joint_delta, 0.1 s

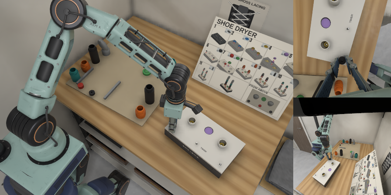R joints 1 41 -59 109 44 56 172, 351 -332 883, 1 0 -100, -96 -28 -1, 25. Torso joints 305. Base. Camera -115 -528 1746, 49 33 -81, 52 -86 -4

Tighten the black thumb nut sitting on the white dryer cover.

R483518474499519513505511 B500500500
